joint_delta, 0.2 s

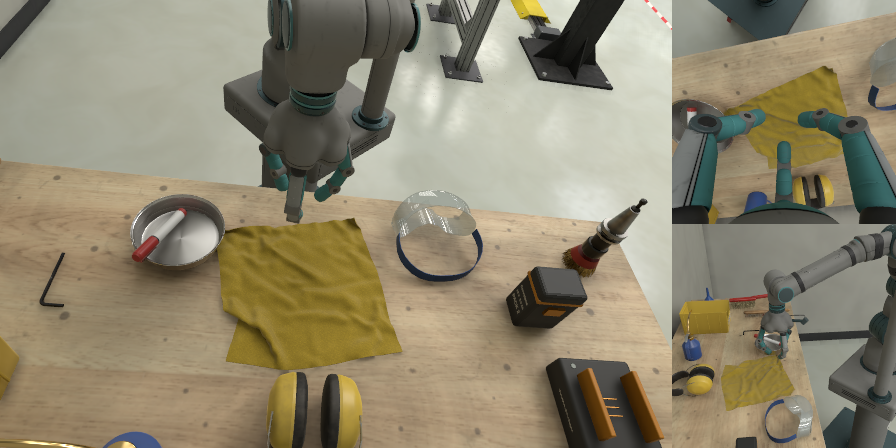R joints -58 -11 23 100 0 67 -38, 318 345 126, 0 1 -100, -9 100 1, 50, tips 0 -40 178, 28 16 177, -28 16 177. Camera 666 662 654, -52 -36 -78, -70 70 15

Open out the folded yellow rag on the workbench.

R500496505509500490475495t500508501i499500502m500500502
